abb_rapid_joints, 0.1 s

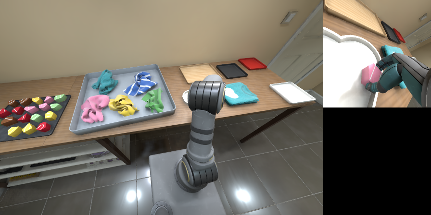R joints -4 27 -44 107 19 18 4, 462 -291 35, 0 -1 -100, 63 -78 1, 40, tips 12 12 104, 18 64 106, 3 64 105. Torso joints 480. Base. Head -10 52. Camera 14 145 596, 61 -11 -79, -17 -98 0
MoveAbsJ [-3.7,26.6,-43.5,107.2,18.7,17.6,3.8], vmax, fine, tool0;
g_MoveTo 39.7;
Set_thumb [12.4,11.6,104.1];
Set_index [18.1,64.3,105.6];
Set_middle [3.5,63.6,105.3];
Set_torso [480.3];
Set_base [0.0,0.0,0.0];
Set_head [-10.1,51.9];

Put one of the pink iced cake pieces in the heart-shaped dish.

g_MoveTo 38.6;
Set_thumb [12.5,11.6,104.1];
Set_base [0.0,-0.1,0.0];
